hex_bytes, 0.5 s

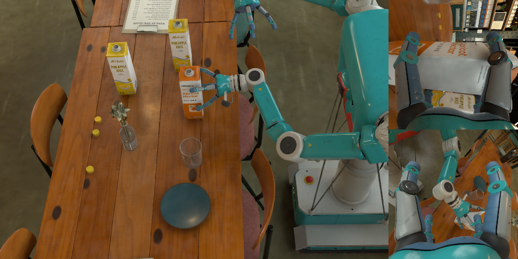R 98 1186 1225, 16 55 -82, -99 14 -10, 126, tips 0 -73 123, 72 0 123, 0 72 123, -72 0 123. L -106 1369 1143, -99 13 2, -11 -71 -70, 126, tips 0 73 123, 73 0 123, 0 -73 123, -73 0 123. Camera 1510, -7 82 57, 100 8 0

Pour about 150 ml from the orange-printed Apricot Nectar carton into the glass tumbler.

8008008008008008000008008008008008008008008008008008008007F780283D8008008000008007CD8007CC800800800834800834800800
